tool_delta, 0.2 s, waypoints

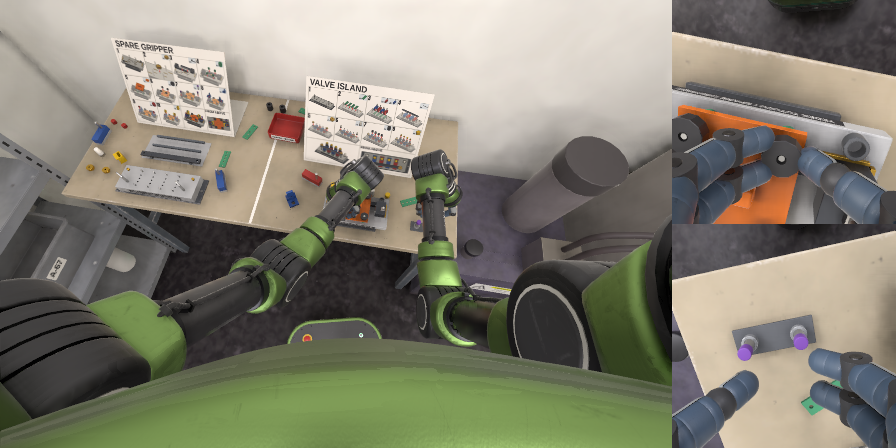R 299 836 393, 0 100 0, -96 0 28, 32, tips 0 -25 145, 12 24 147, -12 24 147. L 28 875 415, 11 99 -1, -99 11 7, 14, tips 0 17 144, 12 -15 146, -12 -14 146. Base. Head -4 67. Camera 965, 0 92 39, 100 0 0

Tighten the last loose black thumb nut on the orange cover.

R501500500i500500500m500500500 L500499500499507570487t500485494i500513495m500510496 B500500500
